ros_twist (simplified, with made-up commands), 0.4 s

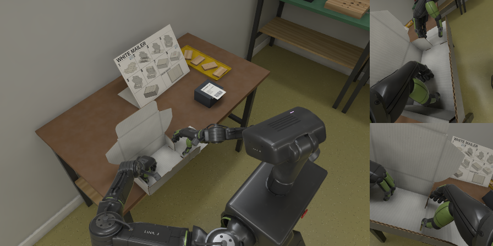R 494 -106 913, 24 36 -90, 97 -16 19, 60, tips 15 9 125, 20 85 125, 4 84 126, -12 85 122, -28 87 109. L 507 73 877, 0 0 -100, -38 92 -1, 45, tips 15 -16 124, 21 -77 126, 4 -77 125, -13 -77 121, -27 -79 109. Base. Camera -44 455 1984, 44 -49 -76, -75 -66 0

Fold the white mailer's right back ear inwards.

right_twist: {linear: {x: 0.076, y: 0.121, z: -0.022}, angular: {x: -0.48, y: -0.45, z: -0.46}}
right_gripper: {position: 0.059}
right_thumb: {thumb_x: 0.000, thumb_y: 0.000, thumb_z: 0.000}
right_index: {index_x: 0.000, index_y: 0.000, index_z: 0.000}
right_middle: {middle_x: 0.000, middle_y: 0.000, middle_z: 0.000}
right_ring: {ring_x: 0.000, ring_y: 0.000, ring_z: 0.000}
right_little: {little_x: 0.000, little_y: 0.000, little_z: 0.000}
left_twist: {linear: {x: 0.000, y: 0.002, z: 0.000}, angular: {x: 0.00, y: 0.00, z: 0.00}}
left_gripper: {position: 0.044}
left_thumb: {thumb_x: -0.002, thumb_y: 0.000, thumb_z: 0.000}
left_index: {index_x: 0.000, index_y: 0.000, index_z: 0.000}
left_middle: {middle_x: 0.000, middle_y: 0.000, middle_z: 0.000}
left_ring: {ring_x: 0.000, ring_y: 0.000, ring_z: 0.000}
left_little: {little_x: 0.000, little_y: 0.000, little_z: 0.000}
cmd_vel: {linear: {x: 0.000, y: 0.000}, angular: {z: 0.000}}
